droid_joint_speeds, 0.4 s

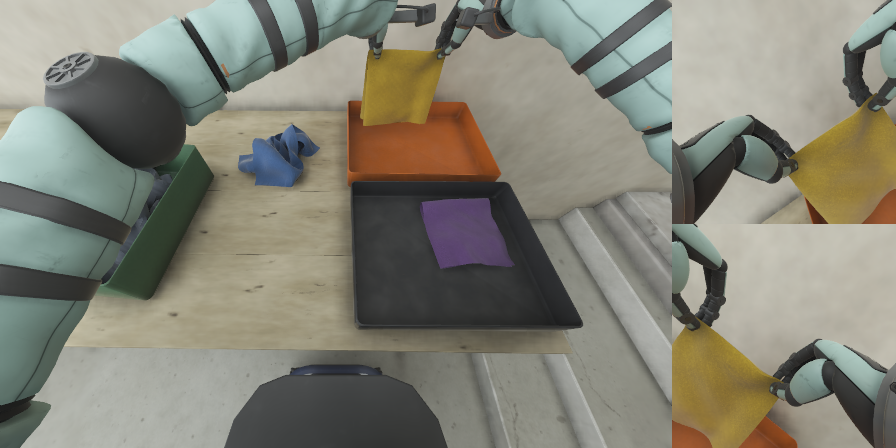R joints 93 61 -48 81 74 -66 64, 757 -209 1007, 37 20 -91, 93 0 38, 1, tips 14 34 103, 17 47 104, 3 48 105. L joints 116 23 -68 55 66 -69 89, 756 -82 1008, 37 -23 -90, -93 -2 -38, 1, tips 13 -33 103, 17 -46 105, 3 -48 105. Torso joints 114. Base. Head 0 40. Camera 235 -1 1201, 53 0 -85, 0 -100 0

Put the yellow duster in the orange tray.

[-0.06, -0.23, 0.00, -0.45, -0.25, 0.43, -0.32, 1.00, 0.000, 0.000, 0.000, 0.000, 0.000, 0.000, 0.000, 0.000, 0.000, -0.03, -0.39, -0.05, -0.83, -0.26, 0.61, -0.39, 1.00, 0.000, 0.000, 0.000, 0.000, 0.000, 0.000, 0.000, 0.000, 0.000, 0.000, 0.000, 0.000, 0.000, 0.00, 0.00]
